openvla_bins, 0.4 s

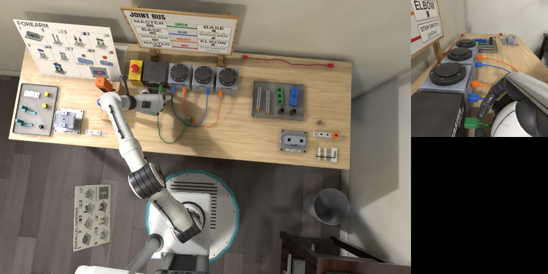R -221 -224 1414, 16 -41 90, 95 29 -4, 5, tips 19 47 153, 27 84 157, 9 64 89, -14 61 79, -32 59 72. Base. Camera 2205, 0 -14 -99

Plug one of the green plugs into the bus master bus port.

127 131 129 128 128 128 6 132 130 129 127 127 127 128 127 138 127 125 136 129 125 135 128 128 128
